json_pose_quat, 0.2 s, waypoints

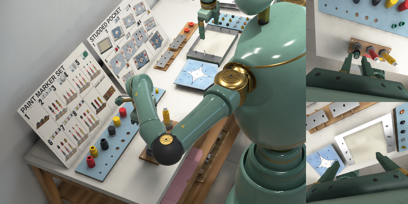R 465 -242 144, 0 0 -100, 0 -100 0, 110. L 356 381 142, 0 1 -100, 17 -99 0, 28. Base. Camera -441 1212 1379, 48 -54 -69, -81 -58 -11
{"right": {"position": [0.465, -0.242, 0.144], "rotation": [0.001, 1.000, 0.001, 0.000], "gripper": 0.110}, "left": {"position": [0.356, 0.381, 0.142], "rotation": [0.002, -0.997, -0.083, -0.001], "gripper": 0.028}, "base": [0.000, 0.000, 0.000]}

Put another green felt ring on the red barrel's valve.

{"right": {"position": [0.466, -0.242, 0.143]}, "left": {"position": [0.373, 0.368, 0.153], "rotation": [0.002, -0.998, -0.061, -0.001]}}
